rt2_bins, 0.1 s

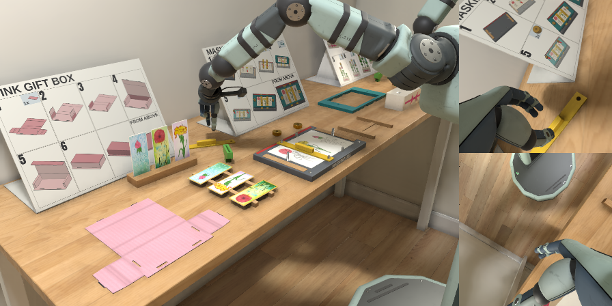R 340 -272 121, 0 -93 -37, 0 37 -93, 81, tips 12 -10 103, 20 89 104, 5 90 105, -8 34 55. L 495 529 72, 0 -1 -100, -97 25 0, 30, tips 13 -18 104, 20 -60 105, 5 -60 105, -8 -34 55. Base. Camera -576 1011 531, 81 -41 -43, -45 -89 0

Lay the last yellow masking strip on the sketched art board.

0 128 128 128 128 128 128 2 128 128 128 128 128 128 128 128 128 128 128 128 132 132 127 129 128 132 161 128 128 128 128 128 128 128 128 128 128 128 128 128 128 128
